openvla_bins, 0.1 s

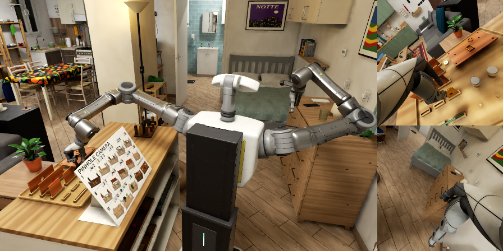R 603 -107 1371, 0 91 42, 44 -38 81, 104, tips 9 -10 133, 25 112 135, 7 113 135, -11 113 131. L -568 197 1217, 6 91 41, 98 2 -20, 7, tips 16 -34 134, 17 -67 135, 7 -47 80, -11 -43 71. Base. Camera 808, 0 -91 -42

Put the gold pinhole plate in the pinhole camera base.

128 128 128 128 128 128 255 128 128 128 128 128 128 128 128 128 128 128 128 128 128 128 128 128 128 26 128 128 128 128 128 128 128 128 128 128 128 128 128 128 128
